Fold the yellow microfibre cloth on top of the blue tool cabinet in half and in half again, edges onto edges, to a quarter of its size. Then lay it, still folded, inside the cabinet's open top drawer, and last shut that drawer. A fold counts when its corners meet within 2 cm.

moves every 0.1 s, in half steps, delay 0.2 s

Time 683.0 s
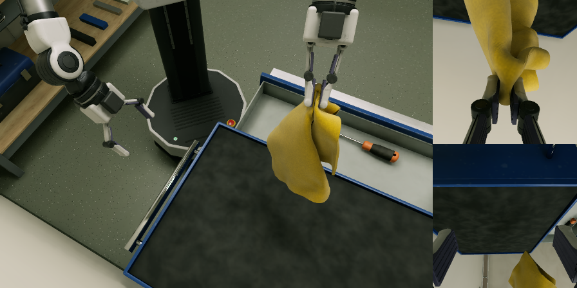C561 R448661347551583476543500590096e402569421 L535612333487571431597495476010e526578449

L514502503
L529506503502500501500
L546512504504500505500
L554516503506500506500
L559520502505500503500
L558520503505500503500
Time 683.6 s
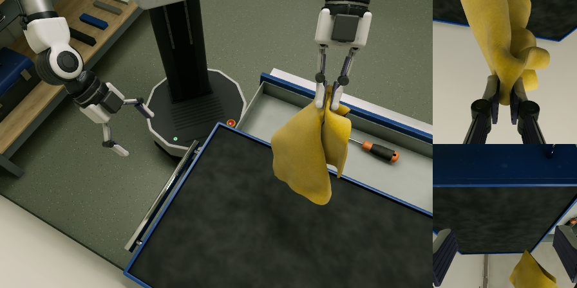C561 R448661347551583476543500590096e402569421 L541613333486572432597497476010e530580447

L557520505
L556522507501500503500
L556526507499500502500
L553528507497500501500
L552528509496500500500
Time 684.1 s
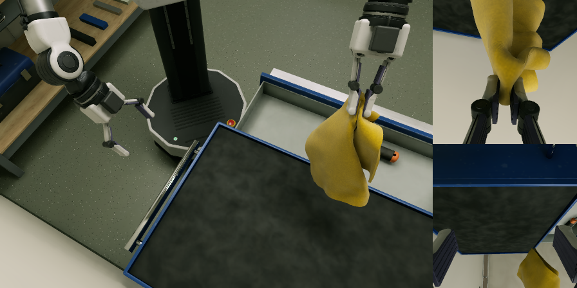C561 R448661347551583476543500590096e402569421 L555619332484574434597500476010e540588444

R499498502 L550528510496500500500
L539522508
L526514508
L510504506
L501500505
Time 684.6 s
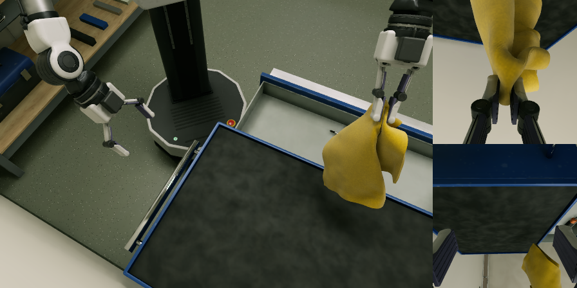C561 R448661347551583476543500590096e402569421 L567626333484572433597500476010e548592444

hold
L497500505499500502500
hold
hold
L499498506
